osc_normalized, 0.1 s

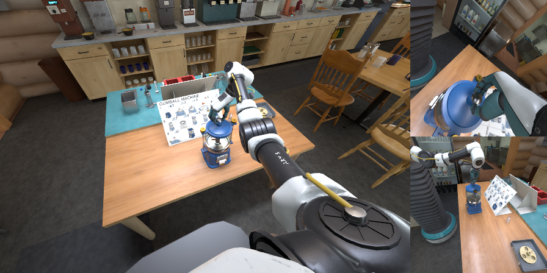R 560 -344 318, 0 0 -100, 6 100 0, 26, tips 15 26 124, 24 68 125, 6 67 125, -10 40 66, -21 39 60. Base. Head -25 48. Camera 64 -38 839, 61 -28 -75, -42 -91 0

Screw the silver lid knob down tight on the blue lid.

[-0.008, -0.003, -0.004, 0.005, 0.008, -0.185, 0.85, 0.007, 0.052, -0.025, -0.006, -0.026, -0.006, 0.000, -0.028, -0.006, 0.000, 0.000, 0.000, 0.006, 0.000, -0.001, 0.000, 0.000, 0.000, 0.000, 0.000]
